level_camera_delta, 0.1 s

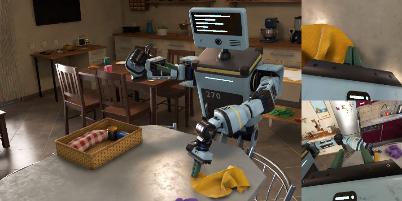R 91 357 1519, 78 18 -60, -61 0 -79, 50. L 170 770 1246, -24 96 -15, -48 1 88, 2. Base. Camera 1685, -1 32 95, 100 3 0

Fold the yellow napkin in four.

R500500500 L501494501500500500498 B500500500
